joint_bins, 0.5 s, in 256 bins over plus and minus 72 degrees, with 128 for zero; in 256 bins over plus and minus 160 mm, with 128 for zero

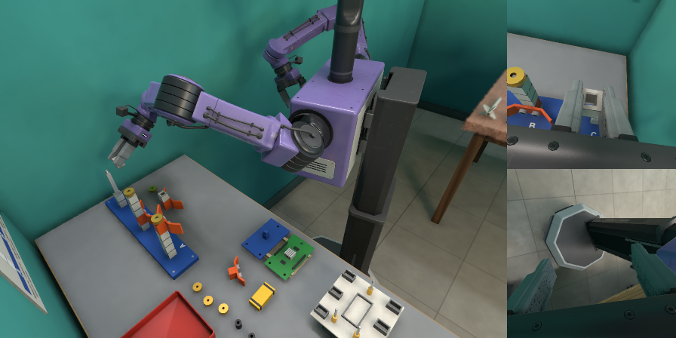R joints 151 59 36 136 -10 -108 10, 255 -222 192, -49 -1 -87, -86 16 48, 94. L joints 128 30 36 89 -69 -110 -21, 598 391 219, 20 81 -55, 97 -24 -1, 23. Torso joints 715. Base. Camera -142 796 758, 40 -65 -64, -87 -49 -6

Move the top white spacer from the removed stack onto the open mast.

128 128 128 128 128 128 128 255 118 126 130 111 122 135 117 36 127 128 128 128
